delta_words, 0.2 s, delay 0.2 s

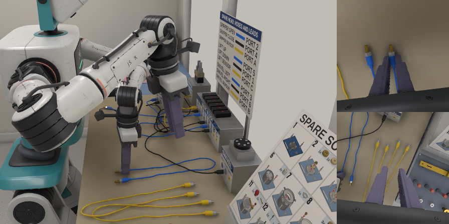R 24 398 728, 18 98 8, 40 0 -92, 23. L -138 641 899, -7 100 -3, -26 1 97, 12. Base. Camera 1497, 0 43 90, 100 -1 0

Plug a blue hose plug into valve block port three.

R right 0 L right 10 up 49 away 13 ccw 7 close 12 B500500500
